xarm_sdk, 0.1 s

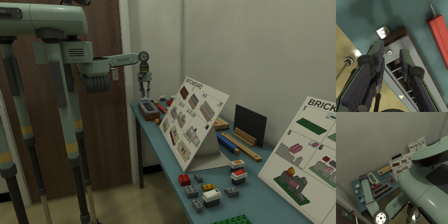R 521 322 862, 0 0 -100, 85 -52 0, 22. Base. Camera 255 -994 1184, 29 90 -32, 95 -31 -1
arm.set_servo_cartesian([520.8, 322.5, 862.2, 179.8, 0.0, 58.4])
arm.set_gripper_position(154)
base.move(0.0, 0.0, 0.0)

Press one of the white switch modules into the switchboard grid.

arm.set_servo_cartesian([557.0, 355.7, 865.2, 179.8, 0.0, 64.4])
arm.set_gripper_position(437)
base.move(0.0, -0.1, 0.0)
